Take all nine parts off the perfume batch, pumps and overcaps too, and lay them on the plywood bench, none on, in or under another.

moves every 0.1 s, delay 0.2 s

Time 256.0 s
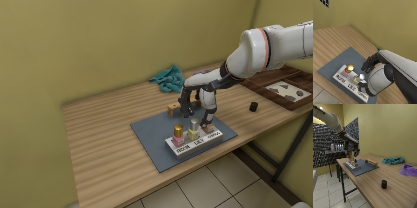C535 R527600370500600500444500583046t521533677i534600678m509600678r486557593l470555585e590498258

hold
R501500501
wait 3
R500502500t500501500i500499500m500499500
R500505500t500502500i500498500m500498500
R501508499t500504499i500497499m500498499l500500499
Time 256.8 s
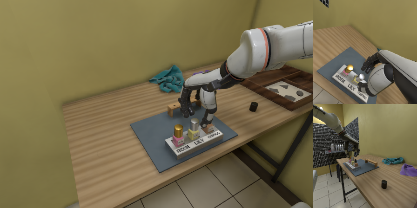C535 R527600370500600500444500583046t521533677i534600678m509600678r486557593l470555585e590498258

R501510499t500502500i500498500m500498500l501500500
R501511499t500502500i500498500m500498500l501500500
R501510500t500506499i499497499m500497499r500501497l500501497
R500507500t500501500i500499500m500499500r500501500l500501500
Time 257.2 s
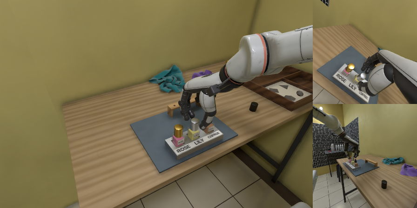C535 R527604370500600499444500583041t522536676i534598678m509598678r486557593l470555584e590498259

R500504500t500498500i500501500m500501500r500500501l500500501
hold
hold
hold
